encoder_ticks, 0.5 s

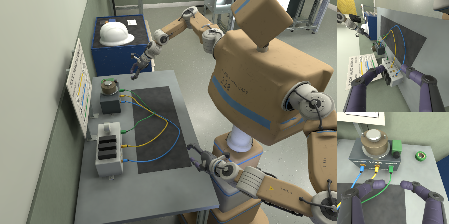R joints 78 107 -105 104 -24 -14 -173, 325 -662 153, 60 -25 -76, -31 -95 6, 30, tips 0 -23 130, 0 23 130. L joints 50 52 -71 119 -32 4 57, 331 59 194, 11 -88 -45, -6 45 -89, 36, tips 0 26 146, 0 -26 146. Torso joints 621. Base. Camera 696 582 975, -34 -67 -66, -89 45 -1
2933,3264,858,3234,1773,1887,83,30,0,-23,130,0,23,130,2616,2643,1240,3405,1682,2090,2691,36,0,26,146,0,-26,146,621,0,0,2048

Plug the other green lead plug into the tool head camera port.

done
